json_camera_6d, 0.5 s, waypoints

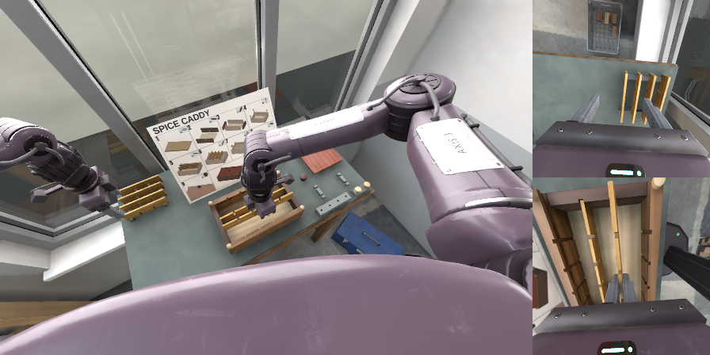R -22 108 648, -4 54 84, 47 75 -46, 5. L -462 80 609, 0 53 85, -48 -74 46, 78. Base. Camera 711, 0 -53 -85
{"right": {"position": [-0.022, 0.108, 0.648], "rotation": [0.879, -0.382, 0.284, 0.475, 0.751, -0.459], "gripper": 0.005}, "left": {"position": [-0.462, 0.080, 0.609], "rotation": [-0.876, 0.407, -0.259, -0.482, -0.745, 0.462], "gripper": 0.078}, "base": [0.000, 0.000, 0.000]}

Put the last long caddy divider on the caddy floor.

{"right": {"position": [-0.020, 0.110, 0.652], "rotation": [0.879, -0.388, 0.277, 0.476, 0.748, -0.464], "gripper": 0.000}, "left": {"position": [-0.461, 0.080, 0.609], "rotation": [-0.876, 0.407, -0.258, -0.482, -0.745, 0.462], "gripper": 0.078}, "base": [0.000, 0.000, 0.000]}
